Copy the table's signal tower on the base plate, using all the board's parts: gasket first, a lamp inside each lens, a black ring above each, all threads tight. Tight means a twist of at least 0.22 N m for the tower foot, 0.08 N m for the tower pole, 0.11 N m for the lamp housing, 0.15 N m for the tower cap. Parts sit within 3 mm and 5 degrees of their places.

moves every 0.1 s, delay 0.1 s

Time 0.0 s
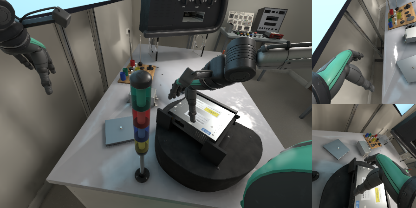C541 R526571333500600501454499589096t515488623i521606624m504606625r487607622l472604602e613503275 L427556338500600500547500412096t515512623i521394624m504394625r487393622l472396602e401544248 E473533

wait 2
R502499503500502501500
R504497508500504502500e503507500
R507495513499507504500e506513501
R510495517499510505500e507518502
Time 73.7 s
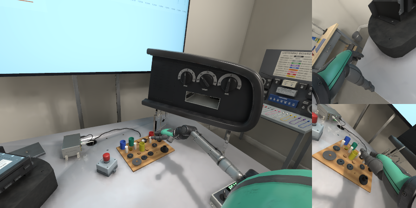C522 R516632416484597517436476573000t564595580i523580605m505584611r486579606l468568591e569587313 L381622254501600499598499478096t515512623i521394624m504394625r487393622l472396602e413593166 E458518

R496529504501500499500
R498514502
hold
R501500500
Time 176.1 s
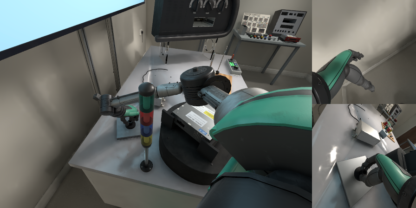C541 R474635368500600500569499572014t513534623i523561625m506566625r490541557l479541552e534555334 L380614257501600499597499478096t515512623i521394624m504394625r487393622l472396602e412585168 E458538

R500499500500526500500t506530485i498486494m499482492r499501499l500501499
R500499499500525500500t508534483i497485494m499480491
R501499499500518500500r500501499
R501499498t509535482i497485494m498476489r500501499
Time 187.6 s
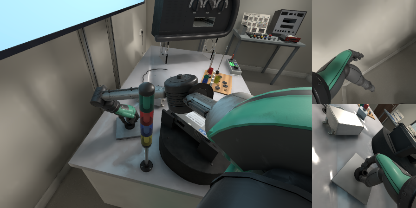C541 R474634368500600500594500534018t514531624i525559624m509568626r490543556l478542551e524559330 L381614257501600499597499478096t515512623i521394624m504394625r487393622l472396602e412585168 E458538

Rt501494500i500510501m498502500r500499503
Ri499509501m498500500r500498507l501498506
Ri499503500r500500504l500499503
Ri499500500r500500504l500500503
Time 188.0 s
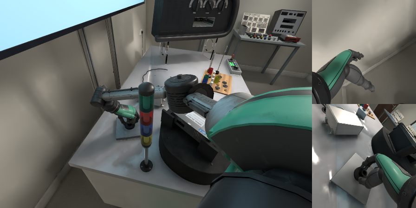C541 R474634368501600500594500534030t515525624i524570625m507570626r490541562l478540556e524559330 L380614257501600499597499478096t515512623i521394624m504394625r487393622l472396602e412585169 E458538

Rr500500502l500500502
Rm500499500r500500502
hold
Rr500499501l501500501
R500499500500490500500r500499501e506494504
R500499499500472500500
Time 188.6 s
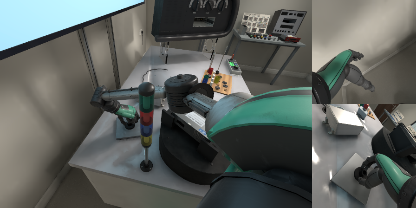C541 R474634368500600500594500535030t515524624i523569625m507569626r490541565l479540559e525558331 L380614257501600499597499478096t515512623i521394624m504394625r487393622l472396602e412585169 E458538

R500499498500459500500t500504501i500496501m500494500r500500501l500499501
R501500497499454501500t500510501i500490501m500488500
R501500498499463501500t500511500i500488500m500494499e528488507
R500500498500480500500t500503499i500499499m499497498
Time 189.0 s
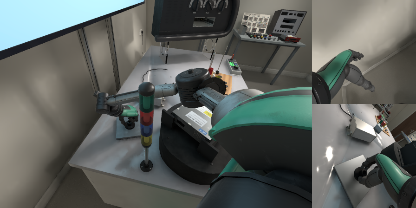C541 R474634367500600500561500579018t515530625i524563626m507564627r490540566l479539560e537554335 L380614257501600499597499478096t515512623i521394624m504394625r487393622l472396602e412585169 E458538

Rt501516493i499495496m499492494r500500498l501501498
Rt502530486i497487493m499484492r500500497
Rt503534482i497482492m499480490r500500497l501500497
Rt502532484r500500497l500500497
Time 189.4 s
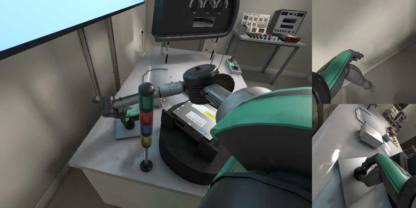C541 R474635367501600500553499585014t517534623i523562624m506564625r490540564l479540558e538553335 L380614257501600499597499478096t515512623i521394624m504394625r487393622l472396602e413585168 E458538

Rt502530486i498482494m500480492r500500497
Rt500523491i498486496m501485494r500500497l500500498
R499498500500505501500t500525489i498486495m500484493r500500497l501501498
R498499500500515501500t501529487i497485494m498482492l501501498
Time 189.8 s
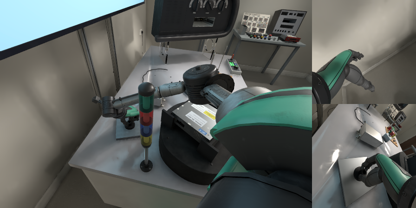C541 R474635367501600500553499585015t517533623i524562625m507563625r490540560l479540555e537553335 L380614257501600499597499478096t515512623i521394624m504394625r487393622l472396602e412585169 E458538

R498499500500523500500t502533484i497483493m498480490r500501497l500501498
R499499500500526500500t503534483i497482493m499479490l500500498
R500499500500526500500l500501498
R500498500500526500500t508533483m503479489r499501499
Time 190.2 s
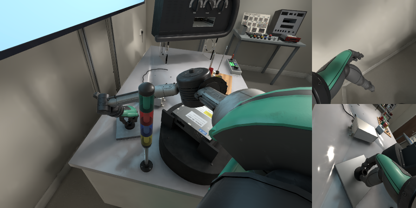C541 R474635367500600500576500564012t511534623i524560624m501562625r490541557l479541552e530556333 L381614257501600499597499478096t515512623i521394624m504394625r487393622l472396602e413585168 E458538

R500498500500520500500
R500498500500511500500t509529487i496485494m506484492r500501499l500501499
Rt511532484i495483492m506482490r500501499
hold
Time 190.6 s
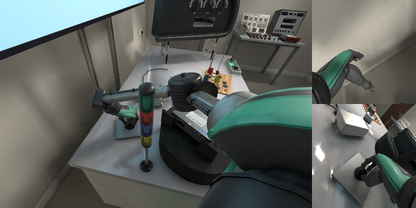C541 R474635367500600500589500545010t510535622i526560625m502561625r490542556l478542551e526558331 L380614257501600499597499478096t515512623i521394624m504394625r487393622l472396602e412585168 E458538

Rm501481490
Ri495476490m498483491r500501500
hold
R498498502501503500500
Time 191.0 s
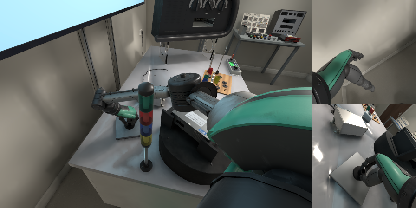C541 R474635367501600499589500545012t513535623i528563625m506560625r490543556l478542551e526558331 L380614257501600499597499478096t515512623i521394624m504394625r487393622l472396602e412585169 E458538

R498498503501509501500
R498498503500511501500
Rt508533483i490477489
R498498503
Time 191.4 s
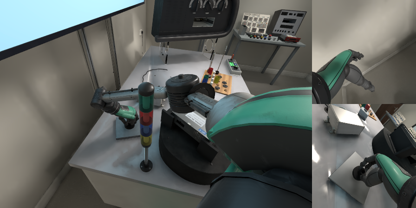C541 R474635367501600499594500534011t512535623i530561625m507561625r490543556l478542551e524559330 L380614257501600499597499478096t515512623i521394624m504394625r487393622l472396602e412585169 E458538

Rt511533483
hold
Ri489477489
hold
Rt506518493i495487495m499491496
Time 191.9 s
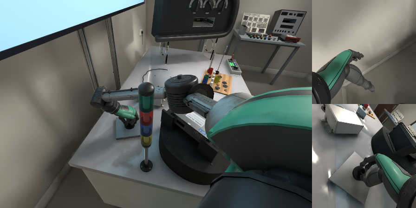C541 R474635367501600499594500534012t512534623i526562625m507561625r490543556l478542551e524559330 L380614257501600499597499478096t515512623i521394624m504394625r487393622l472396602e412585169 E458538

Rt501500500i505496499m501500500
Rt501500500i506498499m501501500
Rt501499500i503500499m501502500
Ri502501499m500502499
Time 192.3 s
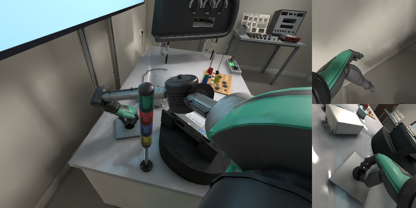C541 R474635367500600499594500534015t511532623i530562625m507563625r490543556l478542551e524559331 L380614257501600499597499478096t515512623i521394624m504394625r487393622l472396602e412585169 E458538

Rt501498500i501502500m500502500
Rt502493501i498506501m500506500r500500503l500499501
Rt503493501i496505501m499506500r500497506l501498505
Ri494504501m499506500r500499504l501497505
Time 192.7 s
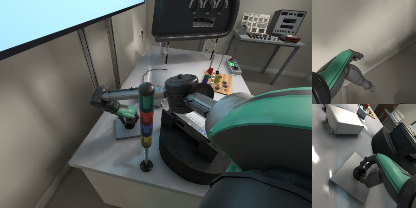C541 R474634367500600499594500534024t513528624i530566625m507568625r490543558l478542551e524559330 L380614257501600499597499478096t515512623i521394624m504394625r487393622l472396602e412585169 E458538

Rm500501500r500498506l500498505
Ri497501500m500498500r500499505l500500503
Rr500499503l500500503
Ri499500500r500500502
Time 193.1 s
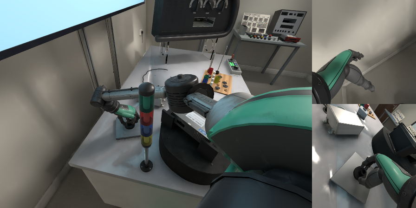C541 R474634367500600499594500534030t515524624i524569625m506570625r490540565l478539557e524559330 L380614257501600499597499478096t515512623i521394624m504394625r487393622l472396602e412585169 E458538

R500500500
Rl500500501
R500500500500490500500e505495504
R500500500500473500500
R501499499500459500500t500505500i500494500m500495500
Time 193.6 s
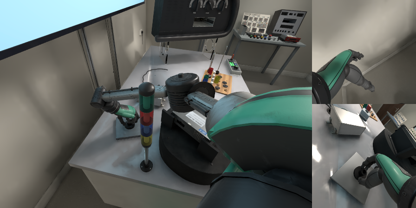C541 R473634368500600500587500549030t515524624i524569625m506569625r490540566l478539559e527557332 L381614257501600499597499478096t515512623i521394624m504394625r487393622l472396602e413585168 E458538

R501499498500454500500t500510500i500489500m500489500
R501499498500463500500t500511500i500489500m500489500e528488507
R500500499500480501500t500502499i499499499m500499499r500500499l501500500
Rt501513495i498494497m500495496r500500498l501500498
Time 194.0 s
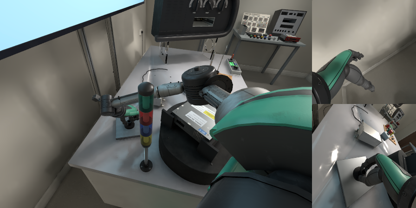C541 R474634367501600500553500585017t516531625i524563626m506563626r490540566l478539559e537553335 L380614257501600499597499478096t515512623i521394624m504394625r487393622l472396602e412585168 E458538

R498501499500500500500t502528487i497486493m499488492r500500497
Rt503534483i497481492m499484491r500500497l501500497
Rr500500497
Rt503534483i497478492m500480491r500500497l500500498
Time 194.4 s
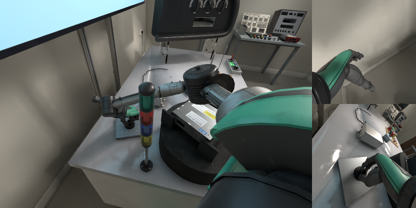C541 R474634367501600500553499585014t516534623i523563625m505563624r490540563l479539557e538553335 L381614257501600499597499478096t515512623i521394624m504394625r487393622l472396602e412585168 E458538

Rt502530486i498480493m500482492r500500497l500500498
R499499500500506500500t501523490i499484494m501485494r500500497l500500498
R499499500500515500500t502527488i498483493m501484493r500500497l500501498
R498499500500522500500t502531485i496481492m501483492l500501498
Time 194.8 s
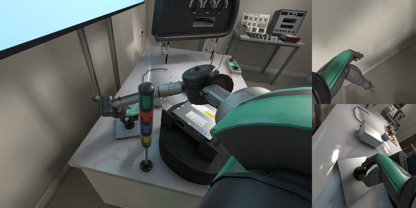C541 R474634367501600500560499580014t515533623i525562625m506563625r491540559l479540554e535554334 L380614257501600499597499478096t515512623i521394624m504394625r487393622l472396602e412585169 E458538

R498499501500525501500t503535483i496480492m499481491r500501498l500501498
R498499500500526501500
R499499500500526500500t507534483m499480490l500501499
R499499499500521500500t510534483i496483493m500479490r499501499l500501499e483502495
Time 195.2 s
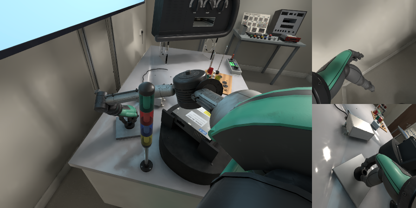C541 R474634368500600500584500554012t509534622i525559624m506564625r491541557l478541552e528557332 L381614257501600499597499478096t515512623i521394624m504394625r487393622l472396602e412585168 E458538

R499499499500511500500
hold
Rt514534483m497478489r500502499
hold
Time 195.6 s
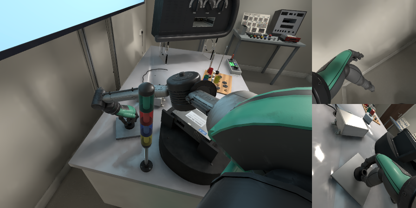C541 R473635368501600500589499546012t508535622i526559624m507564625r490542556l478542551e525557331 L380614257501600499597499478096t515512623i521394624m504394625r487393622l472396602e412585168 E458538

Rt515534482
R500499498
Rt516534483i495484493
hold
R500499499499505500500t517534482
R500499498499511500500
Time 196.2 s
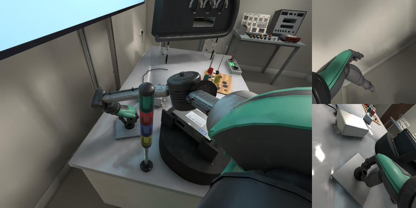C541 R473635368501600500589499546012t508535622i524559625m506564625r490543556l478542551e526557331 L380614257501600499597499478096t515512623i521394624m504394625r487393622l472396602e412585168 E458538

R500499498500513500500
Rt519535481i496483492
hold
hold
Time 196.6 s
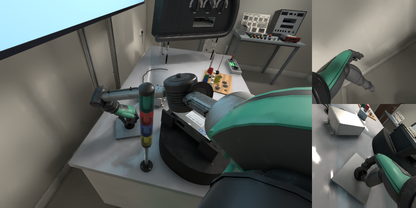C541 R473635368501600500593499536012t508535622i525559624m506564625r490543556l478542551e523558330 L380614257501600499597499478096t515512623i521394624m504394625r487393622l472396602e412585168 E458538

Rt511519493i498491497m500488495
Rt499500500i500500501m500499500
Rt500499500i500501500m500501500
Rt501498500i499501500m499501500
Rt501498499i499502499m500501499
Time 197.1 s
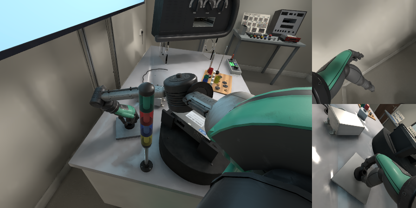C541 R473634368500600500594500535017t507533622i525561625m506567626r490543556l478542551e523558330 L380614257501600499597499478096t515512623i521394624m504394625r487393622l472396602e412585168 E458538

Rt501497500i499502499m500501499
Rt503493501i499506500m500504499r500498504l500499503
Rt505494502i499507501m500504500r500499504
Ri498506500m500502500r500498507l501498506
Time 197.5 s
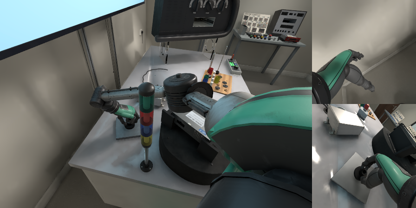C541 R473634368500600500594500535028t511527623i524568625m506571625r490542559l478541553e523558330 L380614257501600499597499478096t515512623i521394624m504394625r487393622l472396602e412585169 E458538

Rt503498501i499502500m500498500
Rt502499500i500499500r500500503l500500503
Rt502500500r500500502l500500502
Rr500500502l500500502
R500499500500490500500
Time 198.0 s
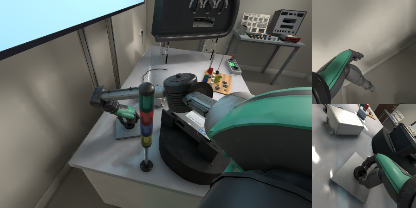C541 R473635368501600500594500534029t514525624i524569625m506569625r490541564l478539558e523558330 L380614257501600499597499478096t515512623i521394624m504394625r487393622l472396602e412585168 E458538

R500499500500473500500r500500501
R500500499500459501500t500504500i500495500m500495500
R501500499500454501500t500510500i500489500m500489500e535485511
R501499499500463500500t500510500i500489500m500489500
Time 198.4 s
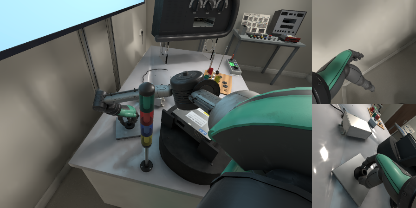C541 R473635367500600500573500569024t515527624i524566625m506567625r490541565l478539559e534555334 L380614257501600499597499478096t515512623i521394624m504394625r487393622l472396602e412585169 E458538

R500499499499480500500t501501499i499500499m500500499
Rt501515494i498495497m500495496r500500498l501500498
Rt502530486i497487493m500488492r500500497
Rt501525490i498486495m500487494l501500497
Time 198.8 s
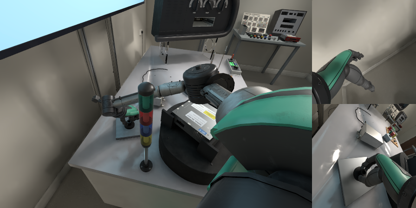C541 R474634367501600499552500585016t516533623i523564625m506564625r490541564l479539558e537553335 L380614257501600499597499478096t515512623i521394624m504394625r487393622l472396602e412585168 E458538

Rt501524490i498486495m500487494r500500497
Rt501527487i498484494m500485493r500500497l500500498
Rt502531484i498482493m499483492r500500497l500500498
R499499500501506500500r500500497l500500498
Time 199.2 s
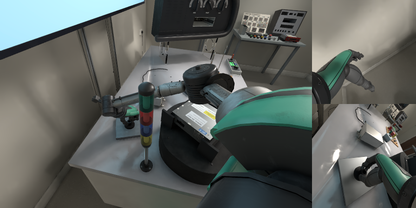C541 R474635367501600499553500585015t517534623i524563625m506564625r490541561l479539555e537553335 L380614257501600499597499478096t515512623i521394624m504394625r487393622l472396602e412585168 E458538

R499499500501515500500l500501498
R499499501500522500500t502530485i496483493r500501497l500501498
R499499501500525500500t502527487i496485494m501484492l500501498
R500499500500526500500t503520492i497490496m501488494l500501498
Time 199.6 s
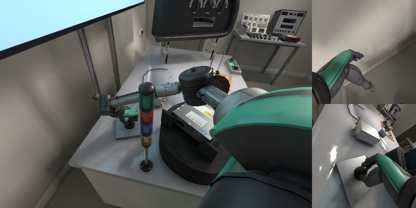C541 R473635368500600500570500571014t513535622i524562624m505564625r490541557l479540553e532555333 L380614257501600499597499478096t515512623i521394624m504394625r487393622l472396602e412585168 E458538

R500498500500526500500t505519493m501488495r499501499
R500498499500521500500t507523490i498489496m500485493l500501499
Rt510527488i498487495m499482492r499502499
Rt512530486i498486495m498480491
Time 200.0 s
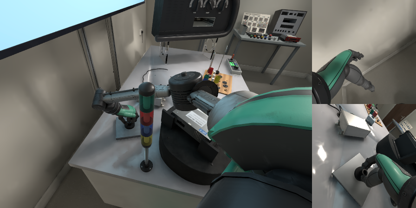C541 R473635368500600500589500546013t508535622i524560624m507566625r490542556l478542551e526558331 L381614257501600499597499478096t515512623i521394624m504394625r487393622l472396602e412585168 E458538

hold
Rt513530486
Rt513530485
hold
R501498499500504500500t514530485i496487494
